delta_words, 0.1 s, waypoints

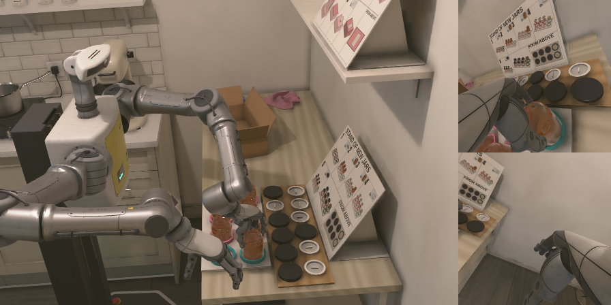R -87 849 875, 0 100 0, 98 0 -18, 104, tips 9 -10 133, 25 112 135, 6 113 135, -11 113 131. L 19 1020 1203, 2 100 -1, -77 1 -64, 41, tips 12 -12 134, 17 -90 135, 7 -48 68, -11 -46 60. Base. Camera 1101, -3 50 86, 100 5 0

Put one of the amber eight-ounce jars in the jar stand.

R right 0 tipaway 0t500500500i500500500m500500500r500500500 L down 1 open 6t500504500i501495500m500500501r500501501 B500500500
